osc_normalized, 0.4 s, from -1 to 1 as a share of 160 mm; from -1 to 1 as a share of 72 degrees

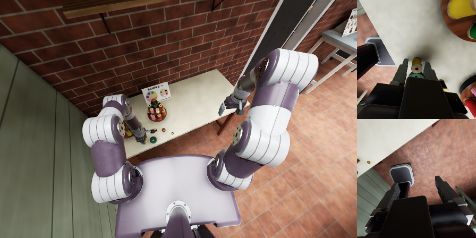R 385 -340 1132, 0 0 -100, 0 -100 0, 94. L 384 222 833, 0 0 -100, 99 -15 0, 43. Base. Camera 10 -7 1745, 51 -5 -86, -10 -100 0

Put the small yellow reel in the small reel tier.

[0.000, 0.000, 0.000, 0.000, 0.000, 0.000, -1.00, -0.001, 0.001, -0.002, -0.001, 0.002, 0.000, 0.50, 0.000, 0.000, 0.000]
